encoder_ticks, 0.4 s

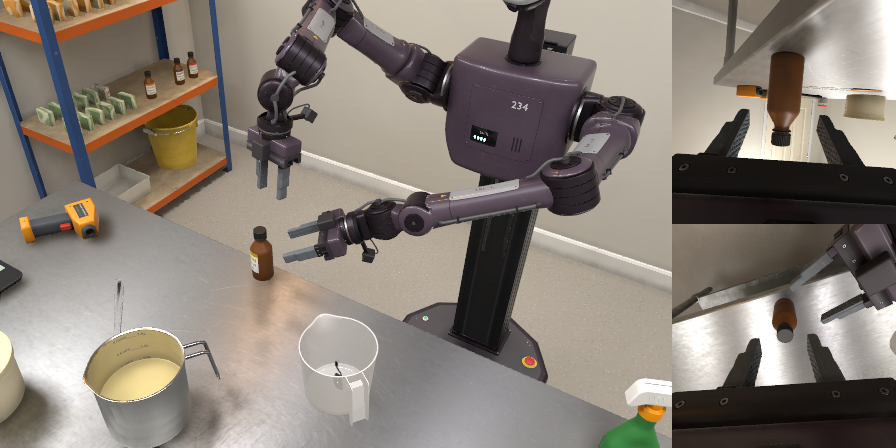R joints 140 37 -137 80 -80 34 133, 562 -333 1114, 12 -3 -99, 20 98 0, 48. L joints 92 0 -114 77 -2 -12 103, 569 -283 990, 43 -82 -38, 88 47 0, 72. Torso joints 703. Camera 1388 319 1804, -69 -41 -60, -52 85 1
3639,2474,491,2959,1137,2432,3559,48,3096,2048,756,2924,2028,1914,3220,72,703

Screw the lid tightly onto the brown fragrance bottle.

3652,2481,490,2974,1136,2426,3566,48,3129,2108,763,3013,2018,1898,3223,72,704
